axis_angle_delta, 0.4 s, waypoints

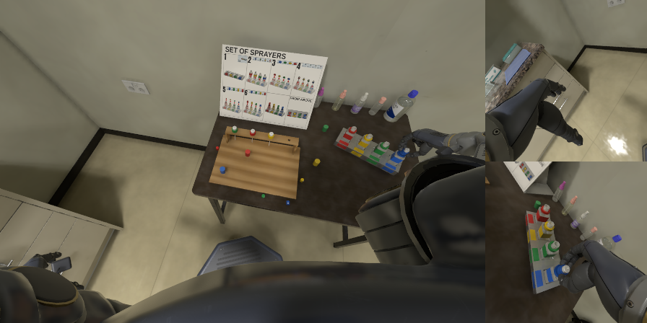R 340 -706 102, 0 0 -100, 100 5 0, 15, tips 15 32 123, 24 63 125, 6 62 124, -10 40 63, -21 39 57. L 180 429 165, 0 0 -100, -77 -64 0, 96, tips 15 12 123, 21 -106 124, 4 -106 125, -13 -107 122, -28 -104 102. Base. Camera 95 -16 743, 46 -10 -88, -21 -98 0

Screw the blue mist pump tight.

right position: -0.2 0.2 -0.1; rotation: 0.00 0.01 -1.00 33.1; gripper: 0.0; thumb: 0.2 1.8 -0.6; index: -0.2 -1.1 -0.3; middle: -0.1 -0.9 -0.3; ring: 0.0 0.0 -0.4; little: 0.0 0.0 -0.3
left position: -0.1 0.0 0.0; rotation: -0.94 -0.35 -0.05 0.1
base: 0.0 0.0 0.0
